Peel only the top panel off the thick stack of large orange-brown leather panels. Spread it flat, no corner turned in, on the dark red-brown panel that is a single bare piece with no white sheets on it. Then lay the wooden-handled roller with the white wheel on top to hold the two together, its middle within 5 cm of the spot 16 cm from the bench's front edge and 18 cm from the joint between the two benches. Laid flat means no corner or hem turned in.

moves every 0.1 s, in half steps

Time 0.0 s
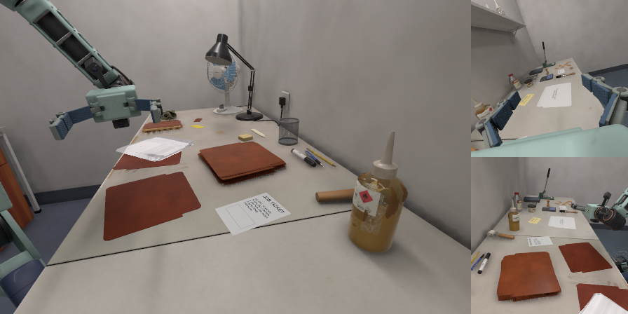C524 R445524341534508406406505466138e373449379

hold
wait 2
R500502500e505496507
Re509492509
Re511490511
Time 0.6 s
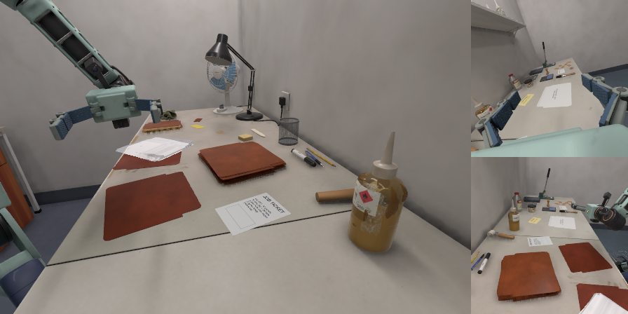C524 R445524341534508406406505466138e374448380

Re511490513
Re511488513
Re513488513
Re514486516
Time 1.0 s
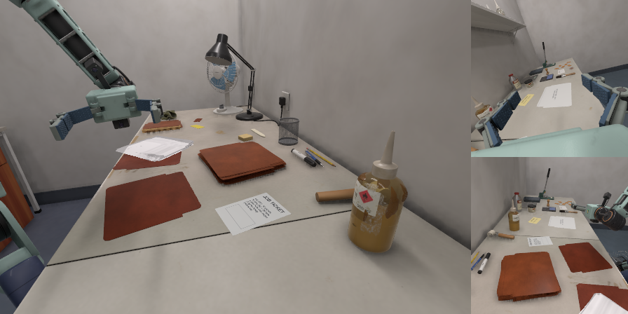C524 R445524341534508406406505466138e377445383

Re516486518
Re516486518
Re516486516
Re514486516
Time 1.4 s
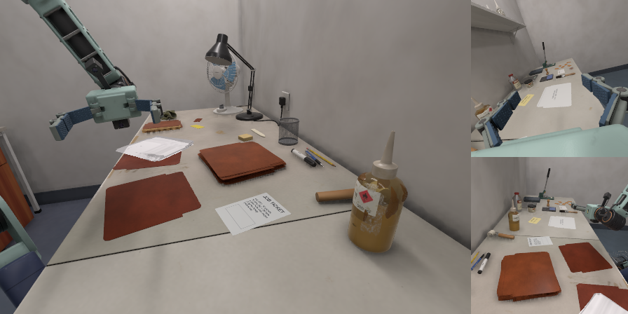C524 R445524341534508406406505466138e380442387

Re514488516
Re515488514
Re515488514
Re513488513
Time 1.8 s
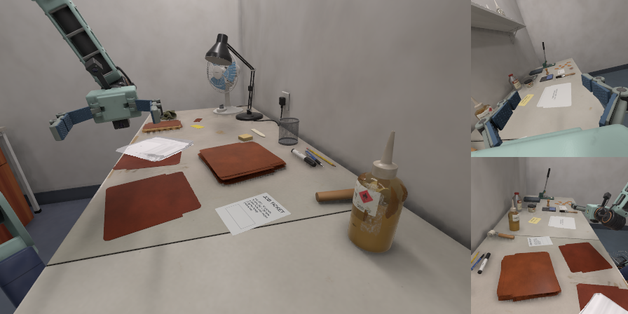C524 R445524341534508406406505466138e383440390

Re511490511
Re509492509
R500498500e507492507
Re505492507
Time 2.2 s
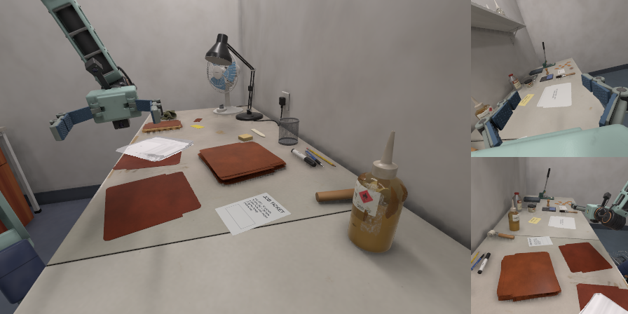C524 R445524341534508406406505466138e386438392

Re506494505
hold
hold
Re500498500
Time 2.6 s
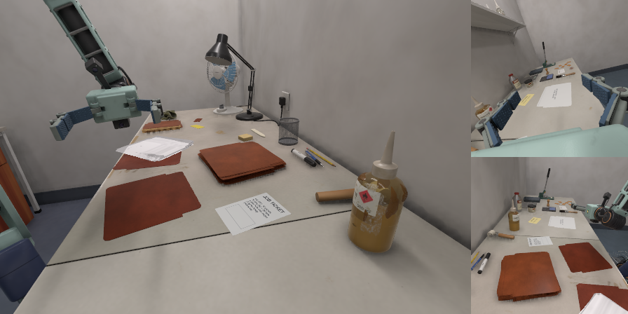C524 R445524341534508406406505466138e386438393

hold
hold
hold
R503502510502494504497
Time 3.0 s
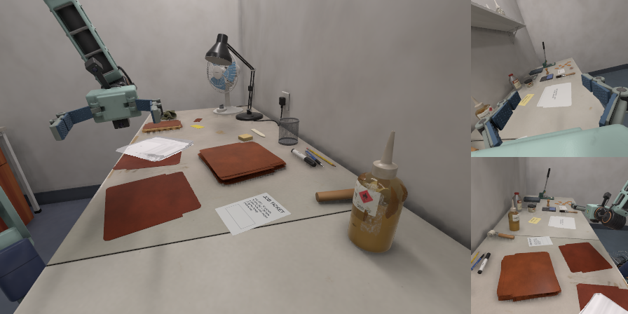C524 R445524341534508406406505466138e386438393

R508508521505486509492
R513512532509478513500
R518516540510472517495
R519518544512470519500
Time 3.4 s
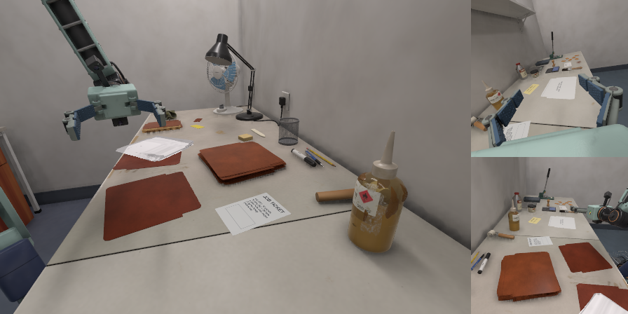C524 R447526348547517413412499452125e384433393

R519518544512470519494
R519518544512468519500
R519518546512468519494
R517518544512470519500
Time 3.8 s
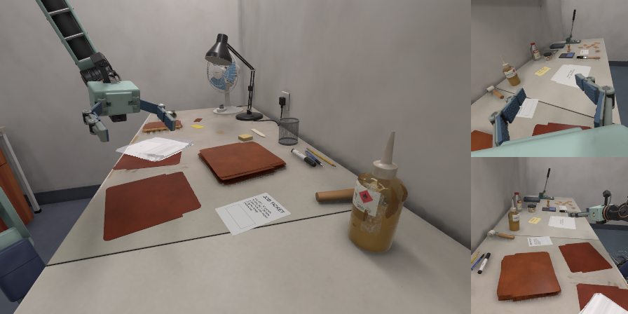C524 R452530357562532428426492433114e381426390

R517520544512470521494
R517518544512470519500
R519518546514468520494
R517518544512470519500
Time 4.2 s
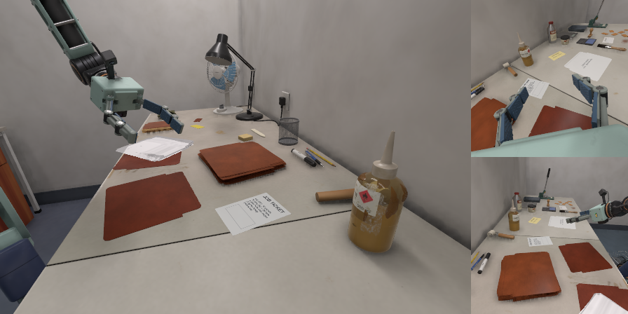C524 R456535367570547447445489417103e379420384

R517518544512470519494
R517518544512470519500
R517518544512468519494
R517518544512468519500
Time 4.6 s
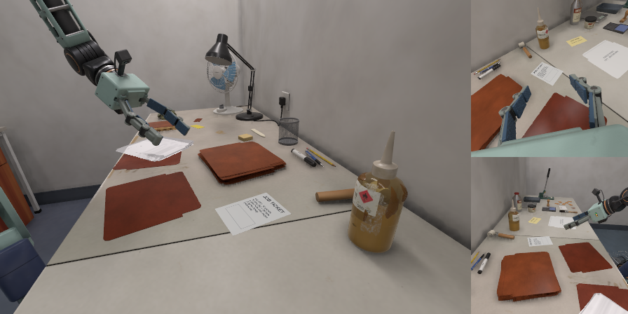C524 R460539377572562468467490406092e380415378

R515518544514470520495
R515516542514470520500
R515516542512468519494
R517516542510468517500
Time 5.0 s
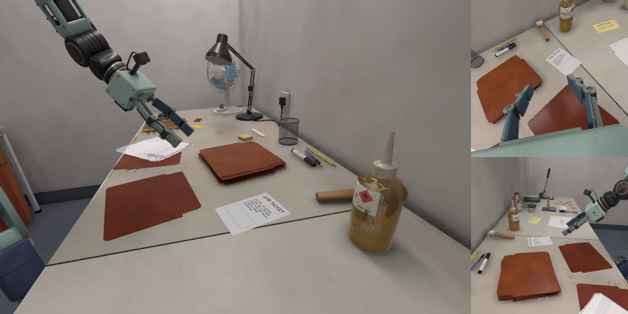C524 R463543386567574490490495401082e383412371

R517516546511468513495
R519520548508466503500
R522522553507464493496
R524522555505464489500
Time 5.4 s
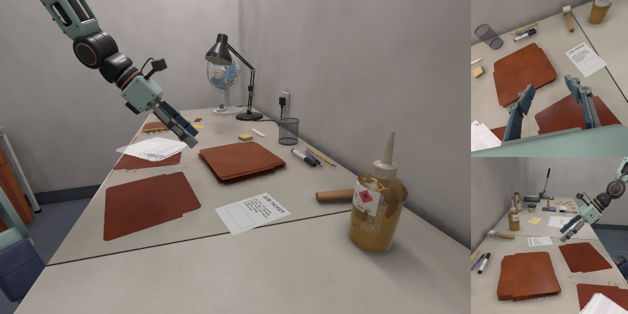C524 R467547397564576511516500401073e391415365

R522520553506464487496
R521524549508464487500
R523530545508466487500e571554446
R527546543505470489500e592584414
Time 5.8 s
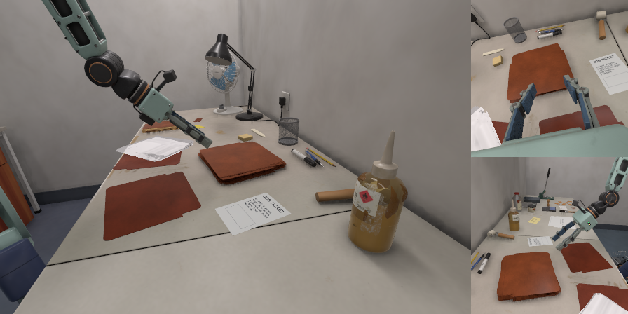C524 R472553407566569530541501409069e404424357

R532558542505474491500e607624371
R534562534507478491500e598654344
R533554526507482491500e571674337
R528540517505486492500e540662364
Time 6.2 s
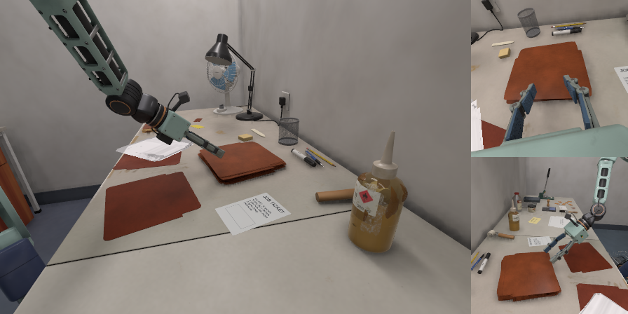C524 R478566415563565542555500417069e423454329

R523526509505490494500e515626407
R511514505e502572446
Re500530480
hold
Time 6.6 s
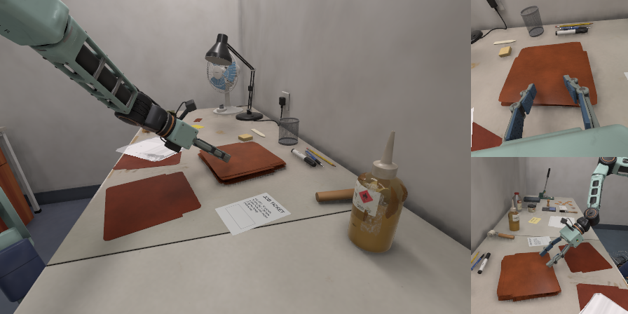C524 R481569416563563546559500419069e424471317

hold
hold
hold
R500502500
